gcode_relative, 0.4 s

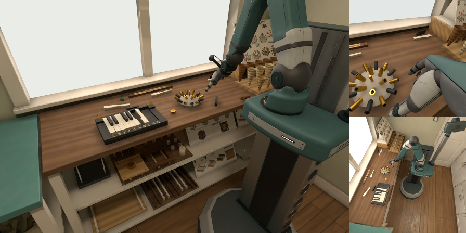R 23 -428 118, 45 -26 -86, -76 -62 -21, 59, tips 15 -4 124, 15 97 125, 7 43 74. Base. Camera 697 349 574, -43 -73 -54, -86 51 0

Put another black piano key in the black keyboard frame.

G91 G1 X-51.1 Y0.8 Z-41.1 A-9.4 B16.7 C6.2 S58.7
